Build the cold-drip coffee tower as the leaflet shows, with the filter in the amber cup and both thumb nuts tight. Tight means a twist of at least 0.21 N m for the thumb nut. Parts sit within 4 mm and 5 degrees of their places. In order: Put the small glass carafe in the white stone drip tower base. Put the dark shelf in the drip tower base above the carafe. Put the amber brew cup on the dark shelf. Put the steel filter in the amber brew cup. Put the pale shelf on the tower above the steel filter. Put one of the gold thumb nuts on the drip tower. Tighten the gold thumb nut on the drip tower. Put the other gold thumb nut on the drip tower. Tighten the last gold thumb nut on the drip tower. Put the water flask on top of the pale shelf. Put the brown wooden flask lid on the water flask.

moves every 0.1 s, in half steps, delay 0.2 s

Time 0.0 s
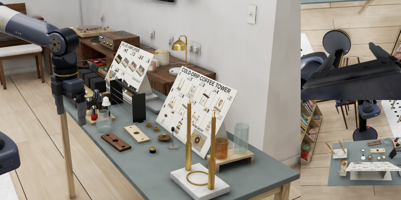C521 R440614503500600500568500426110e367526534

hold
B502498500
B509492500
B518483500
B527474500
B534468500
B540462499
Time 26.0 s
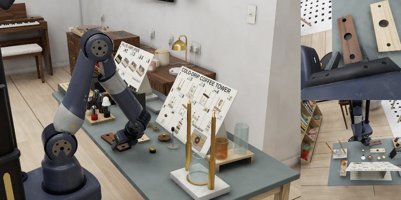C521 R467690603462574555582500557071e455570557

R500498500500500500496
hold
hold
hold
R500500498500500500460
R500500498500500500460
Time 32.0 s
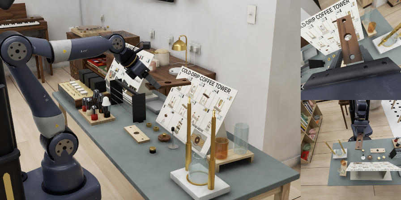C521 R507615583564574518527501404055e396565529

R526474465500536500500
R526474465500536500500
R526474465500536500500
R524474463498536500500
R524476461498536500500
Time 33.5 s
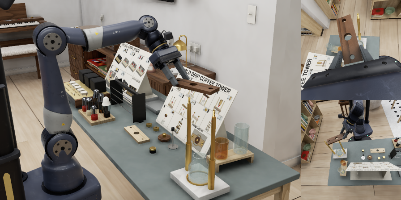C521 R528604550549575455432500427055e420561544

R522510455500532500500
R518508461498528500500
R513506473498520500500
R507504486500512500500
R504502494
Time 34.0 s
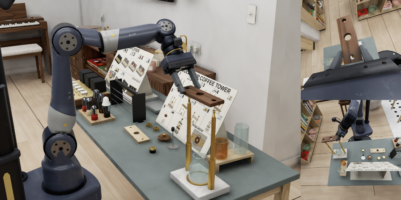C521 R534607539533575443414500449055e433562547

hold
R500498498498500498500
hold
hold
hold
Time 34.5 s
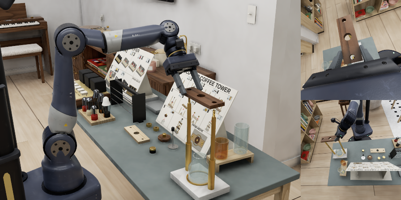C521 R535607537532575441412500453055e435563548

R500502502
R500504502
R500506502
R502508500
R502510500
R500510500
R498508500
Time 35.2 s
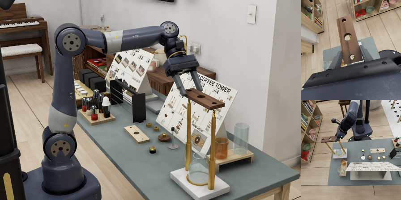C521 R535609538532574441412500453055e435563548

R500508500
R500508500
R500510500
R500510500
R498510500
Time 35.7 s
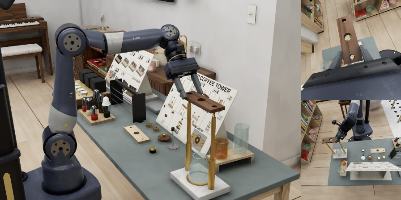C521 R535612538532574441412500453055e436563548

R498510498
R498508498
R500506498
R500504500
R500502500
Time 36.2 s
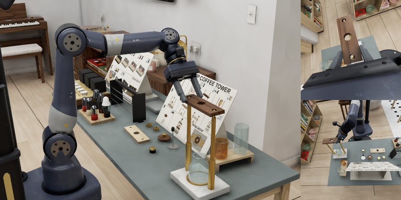C521 R535614538532574441412500453055e436563548

hold
R500500498
hold
hold
hold
R498500500
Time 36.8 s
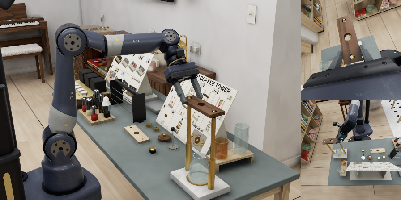C521 R535615538532575441412500453055e436563548

R498502500
R498504500
R498506500
R498508500
R498508500
R498508500
R498508500
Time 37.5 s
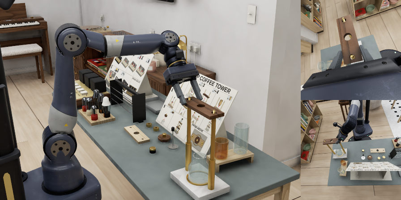C521 R535617538532574441412500453055e436563548

R498510500
R500498500
hold
hold
R498498500
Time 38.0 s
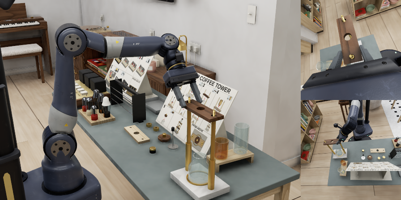C521 R535619538532574441412500453055e436563548

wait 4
R500500498
hold
R500502498
R500502498
R500504498
R500506500
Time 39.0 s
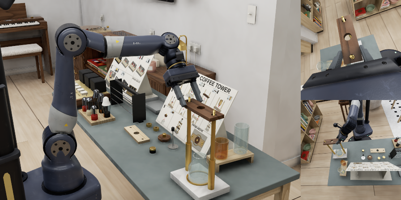C521 R535618538532575441412500453055e436563548

R500506500
R500508500
R500510498
R498510498
R498508500
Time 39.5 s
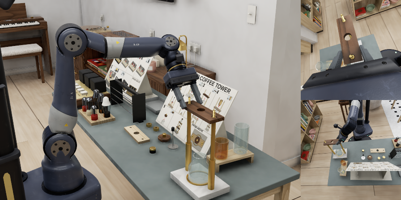C521 R535620538532575441412500453055e436563548

R500508500
R500510500
R500510500
R500508500
R500508498
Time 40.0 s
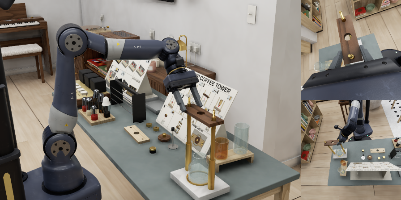C521 R535623538532575441412500453055e437563548

R498510498
R498510500
R500510502
R500510500
R498510500
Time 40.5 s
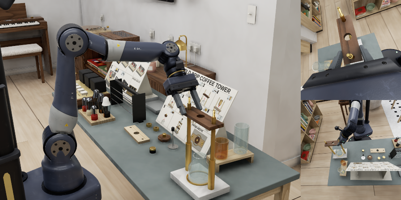C521 R535626538532574441412500453055e437563548

R496510500
R498510500
R498510500
R498510500
R500510500
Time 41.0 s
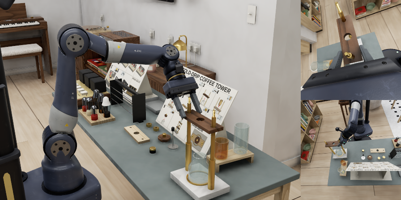C521 R535629538532574441412500453055e438563549

R500510500
R500510500
R500510500
R498508500
R498504500
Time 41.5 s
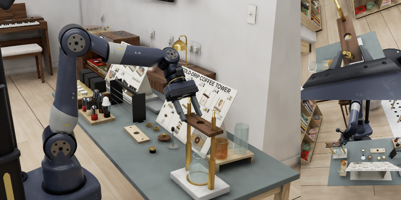C521 R535632538532574441412500453055e439564549

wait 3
R500500500
R500502500
R500506500
R500508500
R500510500
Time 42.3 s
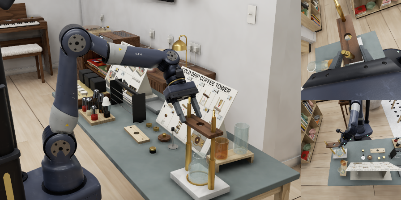C521 R535633538532574441412500453055e439564549

R500510500
R500510500
R500510498
R498510498
R498510498
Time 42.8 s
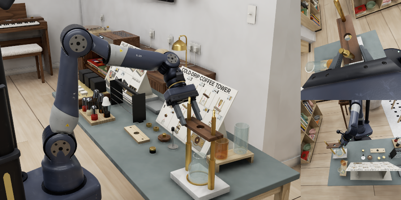C521 R535636538532574441412500453055e440564549

R500508500
R502508500
R500510500
R500510498
R500510498
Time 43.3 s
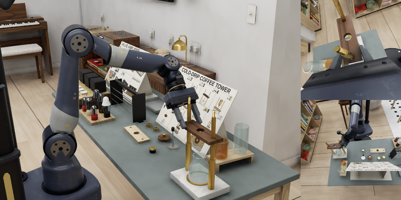C521 R535639538532575441412500453055e441564550

R500508498
R500510500
R500510500
R498510500
R498508500
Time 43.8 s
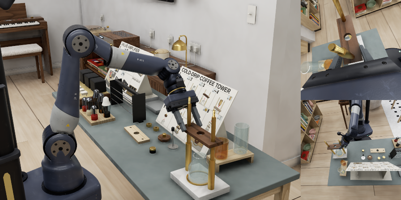C521 R535642538532574441412500453055e442565550

R500508500
R500510500
R500500500
hold
R500494498
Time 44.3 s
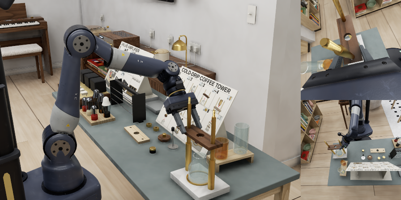C521 R535644538532574441412501453055e443565550

hold
hold
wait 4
R498498498498500500500
hold
R498502500498500498500
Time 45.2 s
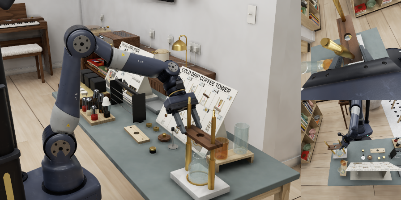C521 R535643538532574441412500453055e443565550

R500506500
R500508500
R500508500
R500508500
R502508498
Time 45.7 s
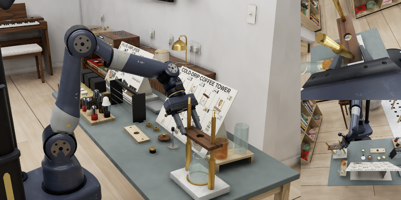C521 R535644538532573440412500453055e443565550

R500510498
R500510498
R500496498
hold
hold
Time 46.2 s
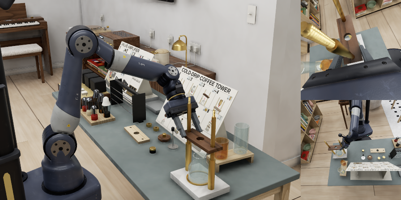C521 R535647538532573440412500453055e444565551

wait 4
R500500500
hold
R498502500
hold
R498504500
R498506500
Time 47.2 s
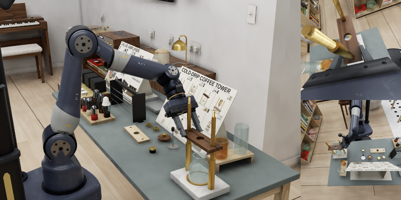C521 R535646538532573440412500453055e444565551

R500508500
R500506500
R498506498
R498508498
R500510498
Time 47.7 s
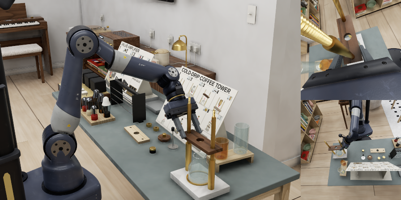C521 R535648538532573440412500453055e445565551

R500508500
R500508500
R500508500
R502506500
R500506500
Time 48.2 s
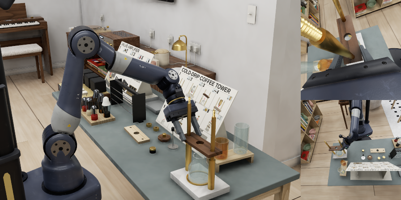C521 R535651538532573440412500453055e446566551

R500508500
R500508500
R500506500
R500506500
R498508500
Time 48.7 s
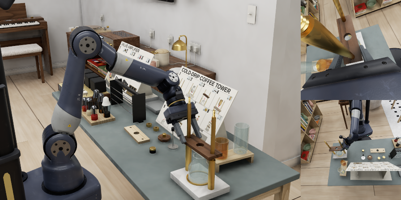C521 R535653538532573440412500453055e447566552

R498508500
R498508498
R498506498
R498506500
R500506500
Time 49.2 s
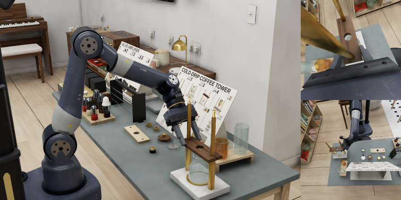C521 R535655538532573440412500453055e448567552

R500508500
R500500500
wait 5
R498500500500500500515
hold
R500498498
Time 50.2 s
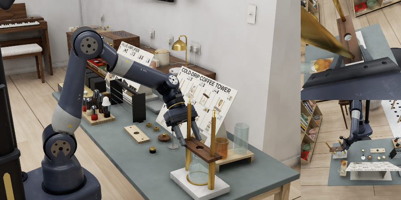C521 R535655538532573440412500453055e448567552

hold
hold
hold
R496496506
R491494516500498500505
R485488531
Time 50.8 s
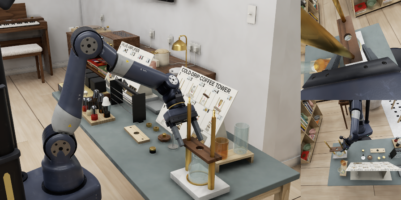C521 R535655538532573440412500453070e448567552

R482482541502496502503
R486480547508488506500
R492480544510480510500
R496482544513476511500
R496484544515474511503
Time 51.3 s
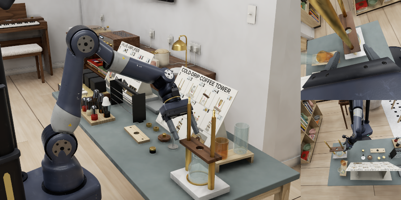C521 R532652546534575443414500448077e444565553

R496486544515474511500
R496486544515476511500
R496488532510482508500
R495492518506488506500
R496496508
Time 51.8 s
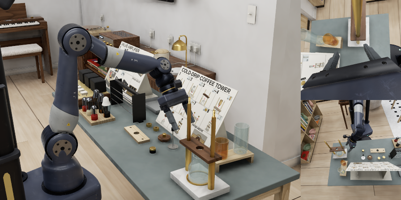C521 R531647559536585461428499430080e438564551

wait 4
R500500498
hold
R500500498
R500500498
hold
hold
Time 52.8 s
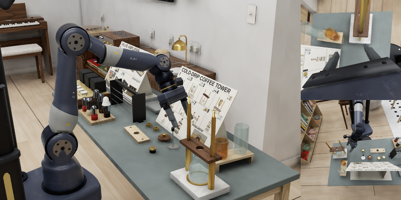C521 R530647561536587466432499427080e437563551

R500496500
R500490500e498490500
R500480500e500478500
R500468498e500466500
R500460498e498460498
R500450498e496458498
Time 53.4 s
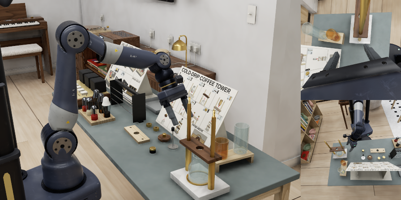C521 R530643561536587466432499426080e437561551

R500448500e496458498
R500454500e498458498
R498460500e500458500
R498460498e500458500
R500458498e498458500
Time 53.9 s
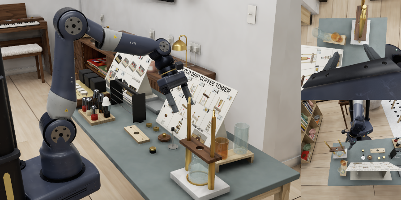C521 R530631561536587466432499426080e436550550

R500456500e498458500
R500458500e500458500
R500460500e500458500
R500458498e500458500
R500456498e498458498
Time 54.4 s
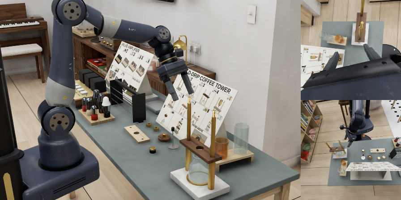C521 R530619561536587466432499426080e436539550

R500460498e498460500
R500462500e500460500
R498460500e500458500
R498458500e498458500
R500460498e498460500
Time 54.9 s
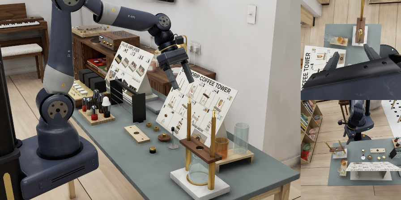C521 R530608561536587466432499427080e436528550

R500462498e500460500
R500460500e500460500
R500460500e500458500
R500470500e502460502
R500480498e502468502
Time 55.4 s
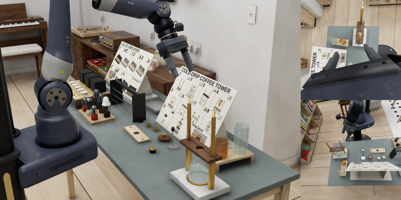C521 R530598561536587466432499427080e436517550

hold
hold
hold
hold
hold
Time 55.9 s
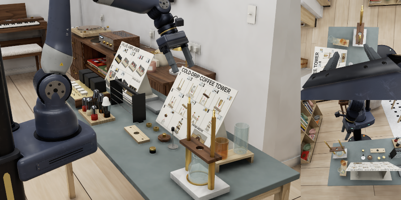C521 R530594561536587466432499427080e437511551

R504500500502496502500
R508504498502492504500
R516508497504488506500
R524510497504484510500
R530514497507478514500
R534518496509476516500
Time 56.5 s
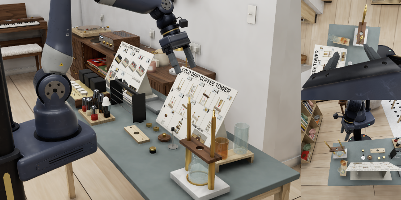C521 R533596561535589470438499422080e438511550

R536518496509474516500
R536518496507474516500
R538520496507474518500
R538520496509474516500
R538520494509474516500
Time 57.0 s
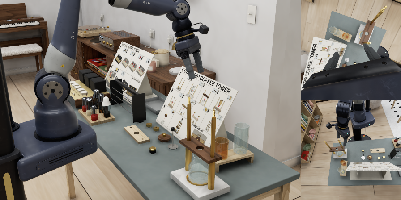C521 R542601560527595483458496409080e448514550

R536520492507474516500
R534524494507476516500
R534530496507476514500
R532540498505478512500
R530552501503478512503
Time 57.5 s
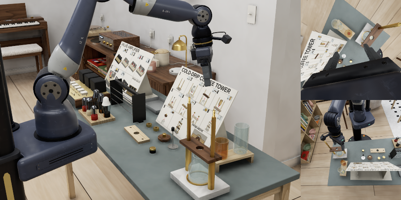C521 R553607559514599495481498402080e463521550

R528562501502478510500
R528570499502478508495
R526574497500480508500
R526576497500482508500
R522582497500484506500
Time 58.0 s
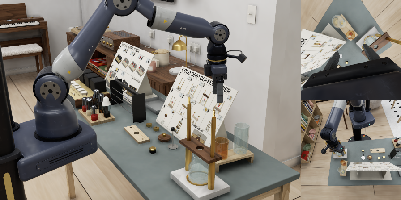C521 R561623559505600500502500400077e478532550

R516584497500488504500
R510586500500492502500
R506582500500496500503
R500574500
R498566498500500498496
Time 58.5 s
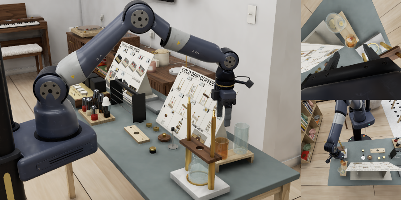C521 R566646558499600500513500401077e491546550

R496544498
R494524500
R496508500
R498502500
hold
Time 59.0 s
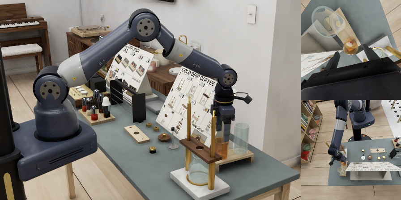C521 R566659558500600500514500401076e496553551

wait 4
R498496500
hold
hold
hold
R496502500
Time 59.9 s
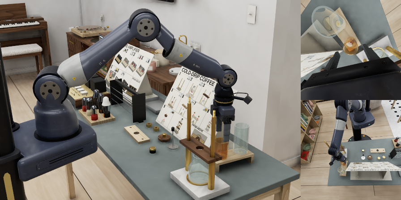C521 R566659558500600500514500401076e496553551

R496510500500500500496
R496522500
R498532500500500500497
R496534500
R496532500
R496524500
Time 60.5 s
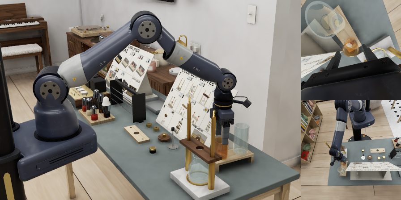C521 R565664559500600500514500401069e497555551

R498512500
R498504500
hold
hold
hold
